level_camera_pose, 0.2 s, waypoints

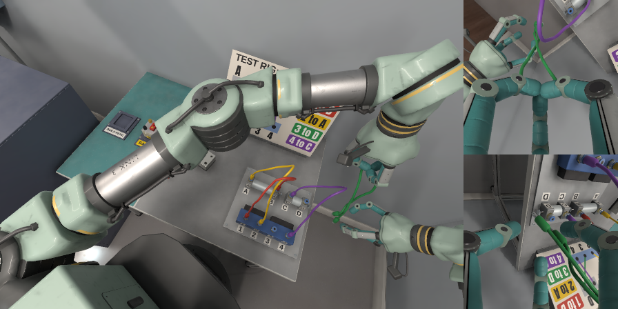R 403 594 107, -38 86 35, -63 -52 58, 52, tips 0 -35 146, 29 17 146, -29 17 146. L 341 396 185, 32 94 -12, -74 33 58, 1, tips 0 8 133, 8 -3 135, -8 -5 134. Base. Camera 765, 8 88 47, 100 -9 0
R601649277462586535437448558052t500500500i500500500m500500500 L585599296532594488426533558001t500500500i500500500m500500500 B500500500

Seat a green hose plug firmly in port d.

R598654278462586535438448559047t500504501i497498501m503498501 L585599296532594488426533558000t500491493i484507487m513509489
